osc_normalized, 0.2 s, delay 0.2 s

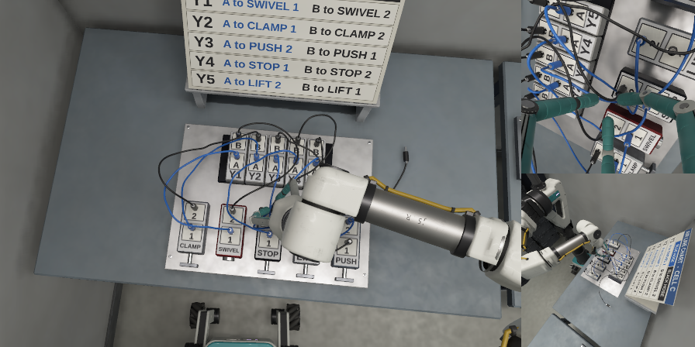R 474 -91 138, 29 16 -94, -93 28 -24, 26, tips 0 -20 200, 17 10 199, -17 10 200. Base. Camera 310 -67 1083, 24 1 -97, 2 -100 -1

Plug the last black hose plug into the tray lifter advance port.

[0.027, -0.081, 0.106, -0.045, 0.038, 0.115, 0.70, 0.000, 0.000, 0.000, 0.000, 0.000, 0.000, 0.000, 0.000, 0.000, 0.000, 0.000, 0.000]
